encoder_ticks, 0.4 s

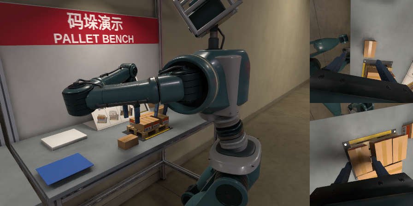R joints 76 62 -85 129 82 -74 82, 360 -177 80, 7 24 -97, 26 93 25, 60. L joints 83 37 -78 123 90 -99 -28, 352 104 150, 0 0 -100, 91 -40 0, 88. Torso joints 379. Base. Camera -172 790 444, 49 -83 -26, -87 -50 -4
2911,2753,1077,3511,2979,1210,2980,60,2996,2464,1162,3446,3068,916,1727,88,379,0,0,2048

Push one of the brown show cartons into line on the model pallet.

2913,2724,1075,3501,2975,1224,2999,60,2996,2464,1162,3446,3069,916,1727,88,379,0,0,2048
